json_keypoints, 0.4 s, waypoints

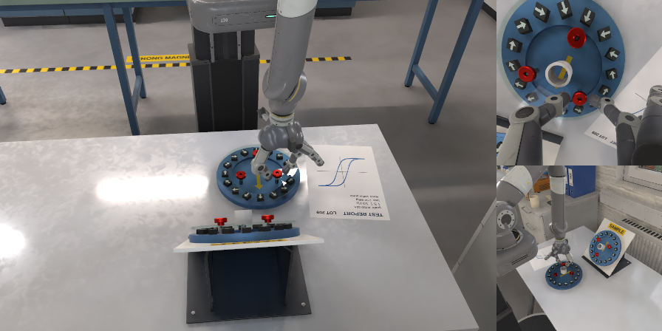R 379 68 797, 0 0 -100, -26 97 0, 32, tips 0 -29 176, 30 122 160, 0 27 178, -30 119 162. Base. Camera 1176 -184 1600, -71 15 -69, 20 98 1
{"arm": {"points": [378.9, 68.5, 916.8, 386.0, 42.9, 796.9, 372.3, 93.4, 796.7], "thumb": [0.0, -28.8, 175.6], "index": [30.3, 121.9, 159.6], "middle": [0.0, 26.8, 177.7], "ring": [-30.3, 118.8, 161.5]}, "base": [0.0, 0.0, 0.000]}

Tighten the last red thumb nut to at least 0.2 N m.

{"arm": {"points": [379.4, 68.8, 916.9, 401.1, 53.4, 797.0, 358.3, 84.1, 796.9], "thumb": [0.0, -28.7, 175.5], "index": [30.3, 125.5, 156.4], "middle": [0.0, 26.2, 177.7], "ring": [-30.3, 123.4, 157.9]}, "base": [-0.2, 0.0, 0.000]}
